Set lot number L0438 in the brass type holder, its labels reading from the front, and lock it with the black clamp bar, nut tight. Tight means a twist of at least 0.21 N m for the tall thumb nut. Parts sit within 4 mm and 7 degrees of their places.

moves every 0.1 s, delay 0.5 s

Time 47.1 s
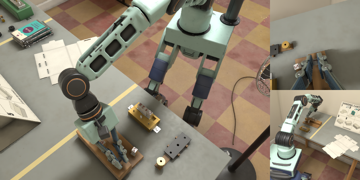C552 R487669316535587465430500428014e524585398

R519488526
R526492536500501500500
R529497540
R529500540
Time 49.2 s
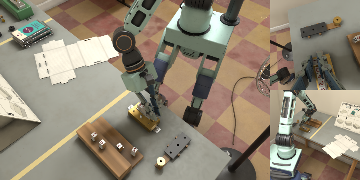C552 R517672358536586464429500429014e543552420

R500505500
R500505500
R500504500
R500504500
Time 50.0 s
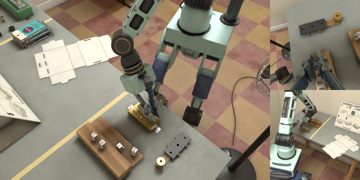C552 R516675359536586464429500429014e542554419

R500500500500500500508
hold
hold
hold
R500497500
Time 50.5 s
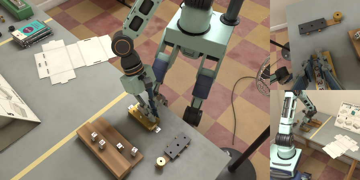C552 R516676359536586464429500429014e541554419

R500494500
R500488500
R500485499
R501487500
R500492500
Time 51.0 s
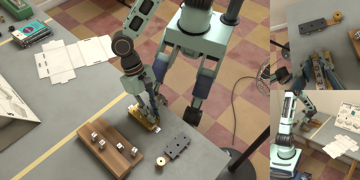C552 R516676359536586464429500429022e541554419

R500496500
hold
hold
hold
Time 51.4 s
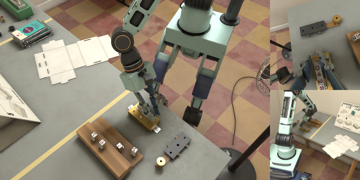C552 R516672359536586464429500429022e543552421

R502497497500500500540
R505494493500500500540
R513495484500500501540
R520499475501500501540
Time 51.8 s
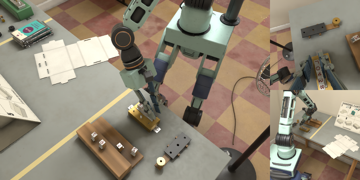C552 R516669359536586464429500429022e544551422

R525502468501500501540
R527506465500500501540
R525511469500501501540
R521515475501501501528
R513515484500500500500
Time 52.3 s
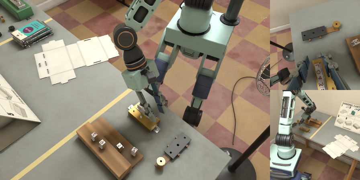C552 R519668355535586464429499429042e546551422

R505512493
R500506498
R500502500
hold
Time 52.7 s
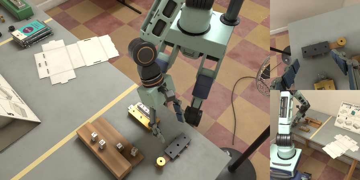C552 R530670341534587465429499430099e550554415

hold
R501503499
R503507497
R505511495
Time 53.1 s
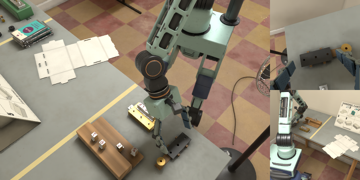C552 R533675337534588466429500430112e550557411

R505513495
R504512496
R503508497
hold
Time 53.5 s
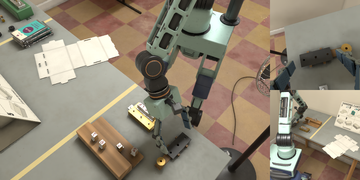C552 R534676336534587465429499430112e550557411

R501501500
hold
hold
R500500500500500500460
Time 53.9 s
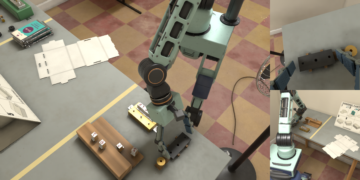C552 R535681334534588465429500430112e550560408

R500500500500500500460
R500500500500500500460
R500500500500500500460
R500500500500500500490
R500500500500500500490
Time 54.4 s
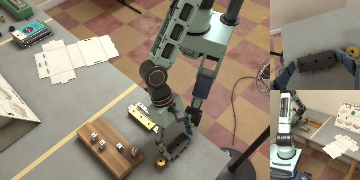C552 R536682334534587465429499430112e549560407

R500499500500500500490
R500493500
R499486501500501500500
R496484504498507500500
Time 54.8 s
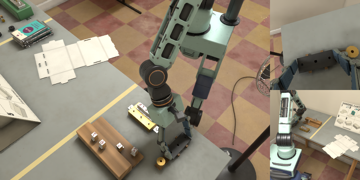C552 R536682334534587465429499430099e549560408

R493485507496514500500
R491488510495517499500
R489491511496517499500
R488493511497517499500
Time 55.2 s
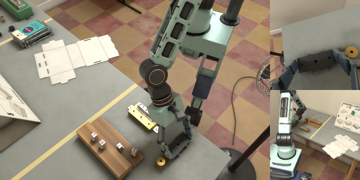C552 R536680334534587465429499430099e550559408

R488494511497517499500
R487496511497518498500e503491514
R486497512497518498500e503492512
R487498512497518498500e503493512
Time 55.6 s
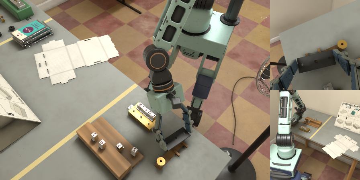C552 R533674338526585454416496446099e551553416

R487498511498518498500
R487498511500518498500
R487498511500518498500
R487498510500518498500
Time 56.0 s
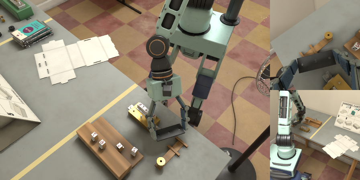C552 R528672342515582445405496468099e552548423

R487498510501518498500
R488498510502518498500
R487498510503518498500
R486498510503518498500
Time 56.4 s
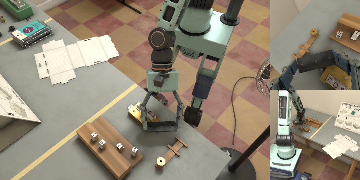C552 R521671347500580440400499499099e553546428

R487498509503518498500
R487499509504518499500
R486499508504518499500
R487500508504517499500
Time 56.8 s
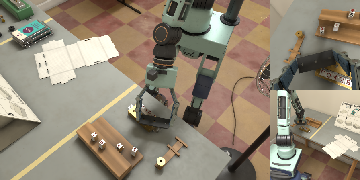C552 R517671351488581442403502523099e556544432

R488502508505516499500
R492503505504512500500
R495505504502507500500
R498503502500503500500
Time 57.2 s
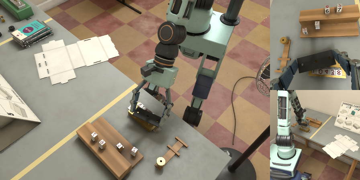C552 R511670356475584452413503550099e555543435

hold
R500499500
hold
hold
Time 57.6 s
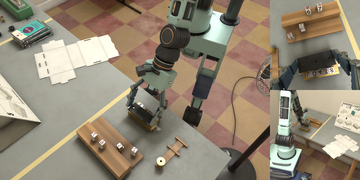C552 R505671359465587465428500570099e551543434

R500501500
R501503501
R501505502
R501505501
R501505500
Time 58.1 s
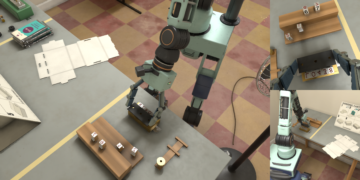C552 R505672359465587465429500571099e551544433

R501505501
R500505501
R500505500
R500505500500500501500
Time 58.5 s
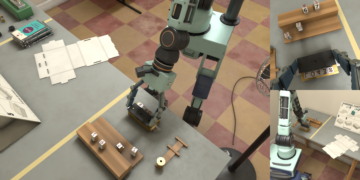C552 R505674360465587465429500571099e552544432

R500505500
R500505500
R500504500e499502496
R500502501e497501499
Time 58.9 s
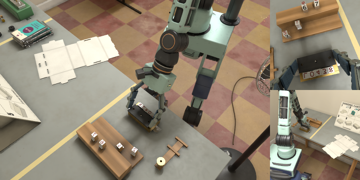C552 R505676360465587465429500571099e553545430

Re498501500
hold
hold
R500501500501500500514
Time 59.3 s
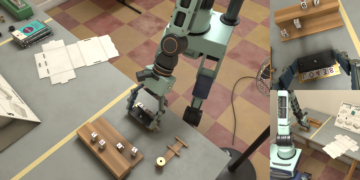C552 R505678360465587465429500571099e556546426

R500501500500500500509
hold
hold
R499496499
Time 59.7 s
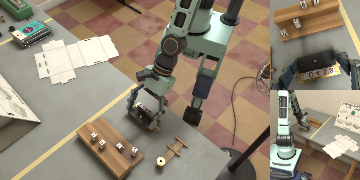C552 R505678360465587465429500571099e555546426

R499491498
R501488497499496500500
R503489494497489499500
R503491491496484498500
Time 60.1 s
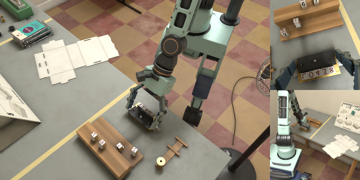C552 R505679360465587465429500571108e555546426

R503494490496483498500
R504495489496483499500
R505496487496482500500
R505497487496483501500
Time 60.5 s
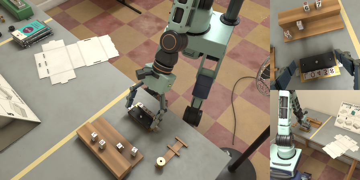C552 R505675359466586462426501567108e553545430

R504498487497483502500
R505497486497483503500
R504498486498483503500
R504499486500483504500
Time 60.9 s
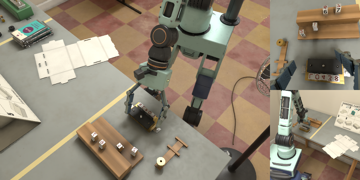C552 R507672354479584450411505546108e549544434

R505498485501483505500
R506498485502483505500
R505499486503484505500
R505498486504485506500
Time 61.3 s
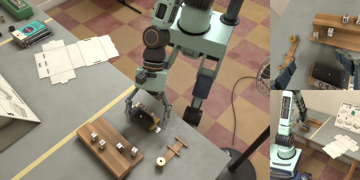C552 R509671349489582443403503524108e546545432

R505498486505485507500
R506499486506485506500
R505499486507486506500
R505498486508486506500
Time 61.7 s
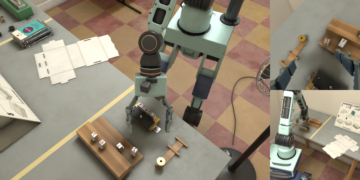C552 R511671342499583444400495494108e545547428

R505498486509486506500
R504499486509486506500
R505500487510486506500
R505500487510487505500
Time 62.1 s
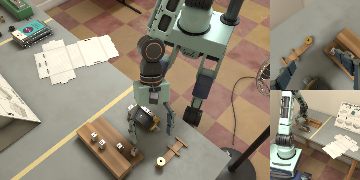C552 R513670336504587451405488470108e547550422

R505500486510487505500
R505500487511487505500
R505500487511487504500
R505501487511487504500
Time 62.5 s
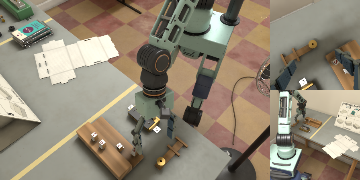C552 R515669330505594465415485449108e552554414

R504503488511488504500
R505504490509490503500
R503505493506494502500
R501504496503497501500
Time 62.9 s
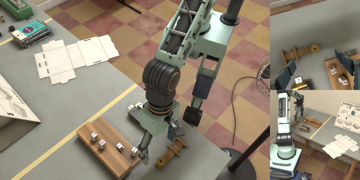C552 R517669324503598483429490431108e555561404

hold
hold
hold
hold
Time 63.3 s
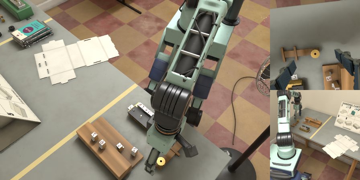C552 R519670319499600498441498419108e556572395

R500503500500500500460
R501507500500500500460
R501511501500500500460
R500513501500500500460
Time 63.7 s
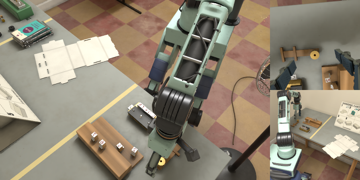C552 R519670318499600500443499418108e556575393

R500511500500500500460
R500508500500500500473
R500504500
hold
hold
